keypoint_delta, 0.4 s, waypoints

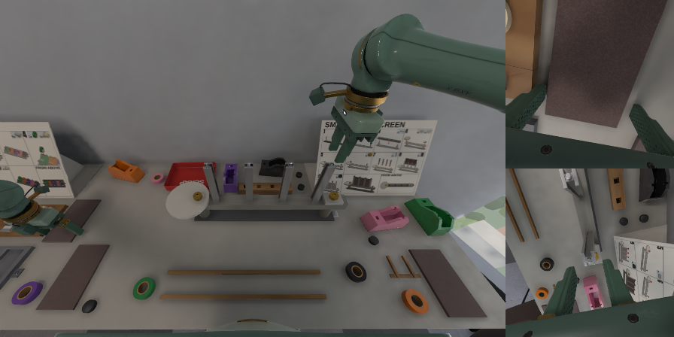R 210 279 316, 0 100 0, -2 0 100, 35. L -663 576 238, 0 100 -1, 100 0 0, 110. Base. Head 0 47. Camera 593, 0 73 68, 100 0 0

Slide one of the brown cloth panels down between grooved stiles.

R500500500 L500505499
